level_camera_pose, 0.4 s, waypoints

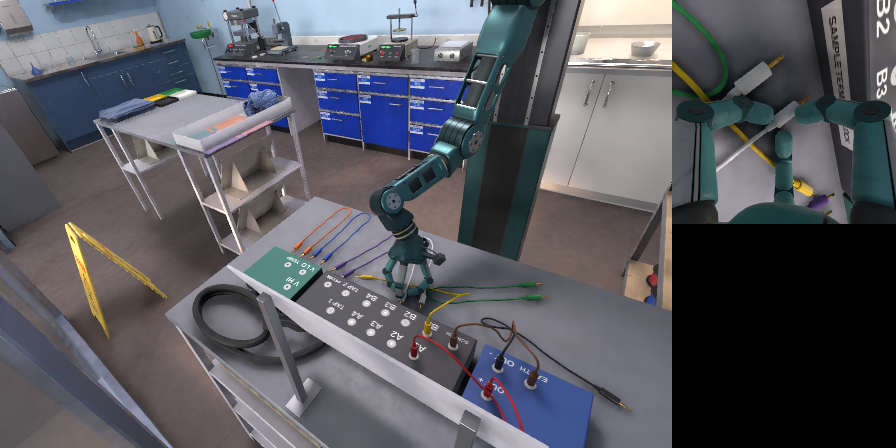R 85 677 568, -20 86 -47, -96 -26 -6, 24, tips 0 -21 137, 18 10 137, -17 10 136. Base. Camera 1503, -7 60 79, 99 12 0
R521669392480586453404474494024t500500500i500500500m500500500 B500500500

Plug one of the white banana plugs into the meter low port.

R521670392480586453404474494014t500505500i495497500m504498501
